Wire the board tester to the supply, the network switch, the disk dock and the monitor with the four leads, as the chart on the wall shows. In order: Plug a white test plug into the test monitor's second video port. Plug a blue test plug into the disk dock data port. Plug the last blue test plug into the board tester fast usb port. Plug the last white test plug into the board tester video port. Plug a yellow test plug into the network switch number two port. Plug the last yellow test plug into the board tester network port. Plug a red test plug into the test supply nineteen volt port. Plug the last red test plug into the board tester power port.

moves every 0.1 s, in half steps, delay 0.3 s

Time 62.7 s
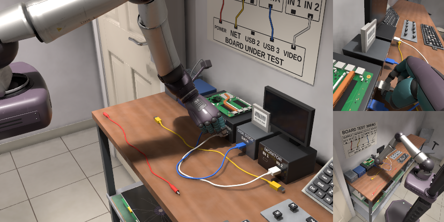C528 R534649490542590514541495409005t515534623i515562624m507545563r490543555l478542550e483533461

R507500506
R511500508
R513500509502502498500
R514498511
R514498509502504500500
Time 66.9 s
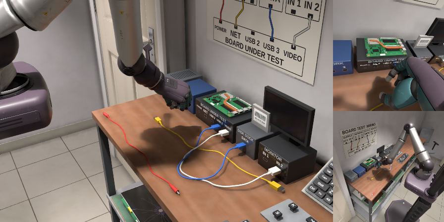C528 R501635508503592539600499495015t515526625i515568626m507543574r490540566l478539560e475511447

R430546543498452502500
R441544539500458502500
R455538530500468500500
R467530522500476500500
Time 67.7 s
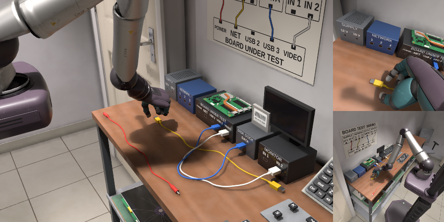C528 R482647520485593534592500539015t515526625i515568626m507543574r490540566l478539560e482523450

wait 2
Rt499496501i499505501
Rt500484502i499518502
Rt500472500i500527500
Rt500468498i500528498
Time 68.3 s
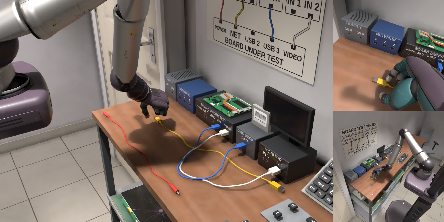C528 R481648521485593534591500541015t515526625i515568626m507543574r490540566l478539560e482524451

Rt500476496i501521496
Rt500487497
hold
Ri500503499
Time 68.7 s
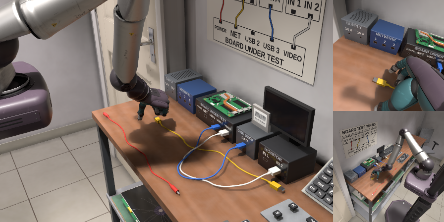C528 R481648521485593534591500541061t515495625i515599626m507544574r490540566l478539560e482524451

hold
hold
hold
hold
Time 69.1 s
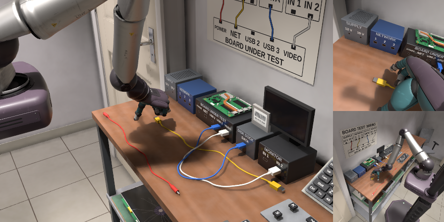C528 R481648521485593534591500541071t515488623i515603625m507544574r490540566l478539560e482524451

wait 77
R507512507500496500500t500504501i500498501
R515528515500494500500t500516501i500488501
R522544523500492500500t500517499
R524552523500492500500t500514496i500487497
R517548518t500510490i500488488
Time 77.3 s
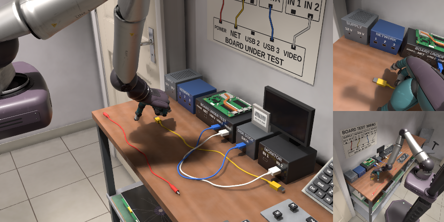C528 R482649522484593534591500541069t515490623i515603624m507544574r490540566l478539560e482524451

R511540508t501511485i501487483
R504530501t501510487i501490486
R501524496t501512491i501490493e510532490
R499518496t501510497i501490499e508528489
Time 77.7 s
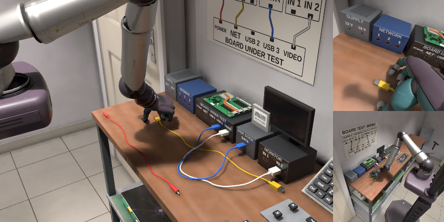C528 R485656525483593533589500545039t515510618i515583618m507544574r490540566l478539560e485532453

R499514496t500506499i500495500e506522491
Rt500501500i500495500e503512496
Ri500497500
hold
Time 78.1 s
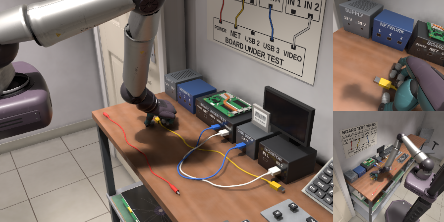C528 R485660525483593533589500545019t517523607i517570608m507544574r490540566l478539560e486536452

Rt500503500
Rt499500500i500499500
Rt500507498i501492497m500500498r500500499l501501499
Rt501514495i503486493m500500497r500500497l501500497
Rt502521492i504481490m500500497
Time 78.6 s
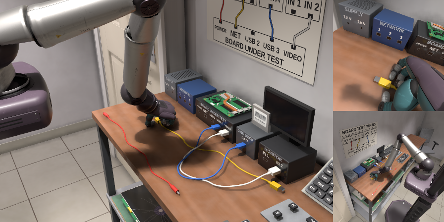C528 R485660525483593533589500545016t517524606i517567608m507544574r490540566l478539560e486538452

Rt502518493i503484492m500500497r500500497l501500497
Rt501514495i502488495m500500497r500500497l501501497
Rm500500497
R498502500t501515492i503486492m500500497r500500497l500500498
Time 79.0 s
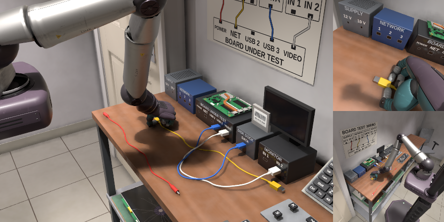C528 R485661525483593533589500545005t518532604i519559604m507544571r490540563l479539557e486538452

Rt502517490i504484490m500500497l500500498
Rm500500497r500501497l500500498
Rt502520489i504480489m500500497l500501498
Rr500501498
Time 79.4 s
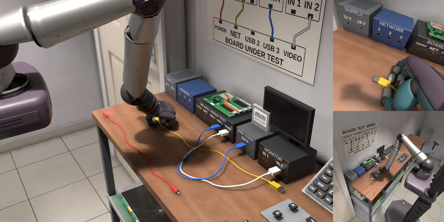C528 R485660525483593533589500545003t518533606i518559606m507544567r490540560l479539554e486538452

hold
Rt501520487m500501499r499501498l500501499
hold
R498498500
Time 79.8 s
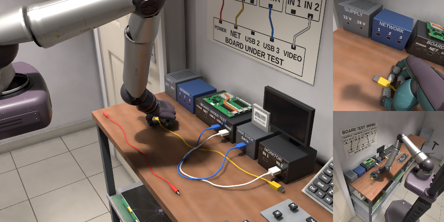C528 R486660525483593533589500545003t519533606i519559607m507544564r490541557l479540552e486537451

R494490507
R489480516
R477472534500502500500i504480486r500501500l500501500
R467466550500506500500t500516490i503483489m500501499r500501499
R455464570500508500500t499512493i502487492m500501498l500501499
R445464587500510500500t499508495i501490494r500501499
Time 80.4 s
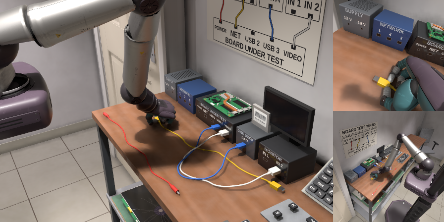C528 R485660526483593533589500545003t519533607i519559608m507545563r490542556l478541551e486536452

R441464598500512500500i500490494
R436466603500512500500m500500501e456484603
R436470605500512498500e452488603
R433476607500512500500
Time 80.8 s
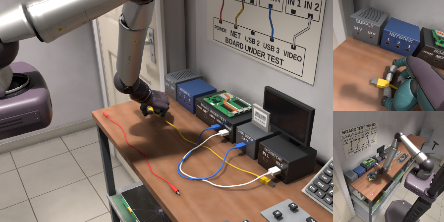C528 R480655535484593534591500542003t517534606i522558608m507546562r490543555l478542550e482532463

R435480609500512500500
R435482609500512500500
R433482607500512500500
R433482607500512500500e440512584
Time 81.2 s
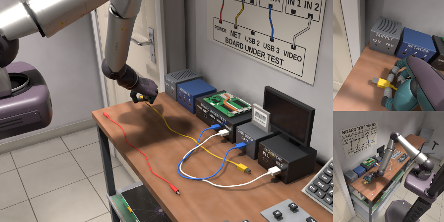C528 R471650551486593535593500536004t517534606i520559608m507546563r490543555l478542550e476529479

R432482604500512500500
R432482604500512500500
R431484606500512498500t502507496r500500501l501499501
R433484607500512498500
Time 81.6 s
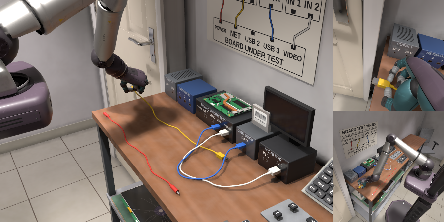C528 R461648568488593536595500530004t517534606i520559608m507546563r490543555l478542550e466529493

R436484603500512500500
R439482598502512500500
R445480587502512500500
R451484572500510500500
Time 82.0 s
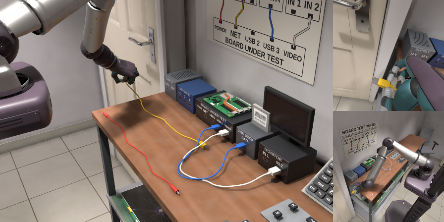C528 R451645585491593536597500524004t517533606i520559608m507546563r490543556l478542551e457533505

R462486556500508500500
R472490539
R485494523
hold
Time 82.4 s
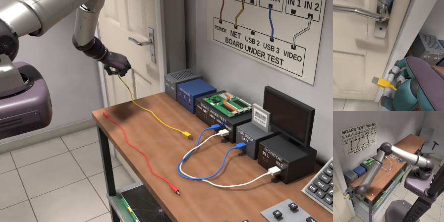C528 R443643599493593537598500518004t517533606i520559608m507546563r490543556l478542551e448537513

hold
hold
hold
R502488488502506500500
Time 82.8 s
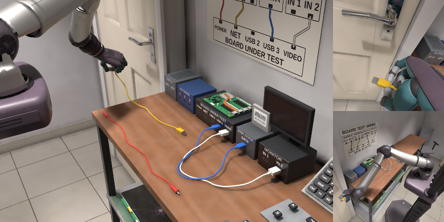C528 R440642604494593537599500516004t517533606i520559608m507546563r490543556l478542551e444539516

R509476477502514500500e507488493
R518462463500522498500e511474486
R527452450500530498500t502507496i501489493
R536448436500536498500
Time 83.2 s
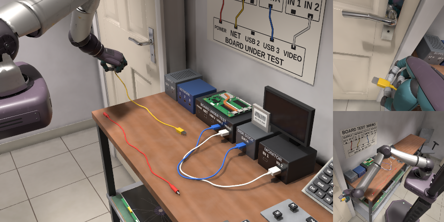C528 R440642604494593537599500515004t517533606i520559608m507546563r490543556l478542551e444539516

R544444425500544500500t502508496i501488492
R551444419500548500500t502511494i501486491
R556444416498552500500t502513493i502485490
R557452414498552500500t502516491i503483488
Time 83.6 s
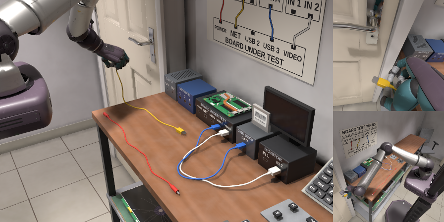C528 R444635597501592538600500499004t518533606i520559608m507546563r490543556l478542551e446534513

R557462414498552500500t502518490i503482487
R560472416498552498500t502520488i504480485
R564480417498552498500
R566490416498554498500
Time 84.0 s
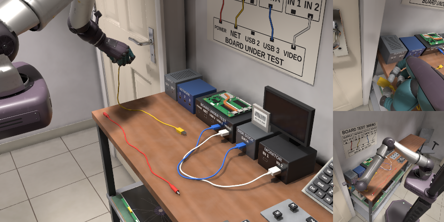C528 R453627584510593536596500473004t519533607i518558607m507546563r490543556l478542551e449527508

R567500412500554500500t502518489i504482487
R568510408500552500500t501514492i503485490m500500499r500500499l500501499
R570520406500550500500t501509495i502489493r500501498
R571532411498550500500t500508496i502490494r500500499
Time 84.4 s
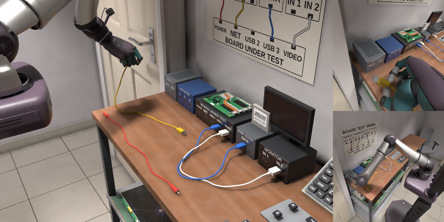C528 R463625572521593532585499448004t519533607i519558607m507546563r490543556l478542551e452524504

R573544413498548500500
R574562417498544500500m500500501l500500501
R572580419498536500500e544558485
R569596422498530498500
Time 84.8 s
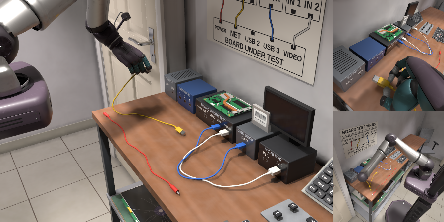C528 R474628558528593525569499427004t519533607i519558607m507546562r490543555l478542550e457524500

R567604430498524498500
R563596450498516498500
R561582474
R554558495498504500500t500509495i502489493l501499500
